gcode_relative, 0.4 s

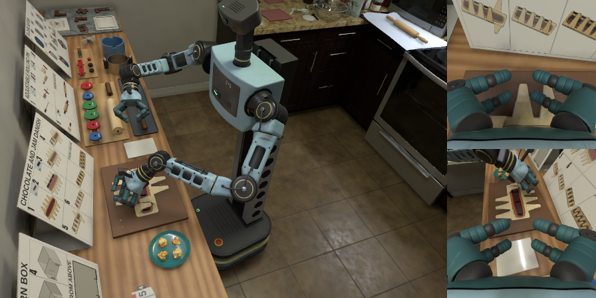R 459 -128 166, 31 81 -50, 93 -36 0, 29, tips 19 -23 109, 19 23 109, -19 23 109, -19 -23 109. L 623 117 56, 75 -12 -65, -17 -99 0, 27, tips 19 22 109, 19 -21 109, -19 -21 109, -19 22 109. Base. Camera 759 940 1076, -42 -59 -69, -86 51 8

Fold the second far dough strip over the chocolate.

T1 G91 G1 X0.0 Y0.0 Z0.0 A0.0 B0.0 C0.0 S29.1
T2 G91 G1 X1.9 Y-1.0 Z-15.2 A-0.4 B-0.9 C0.0 S26.9
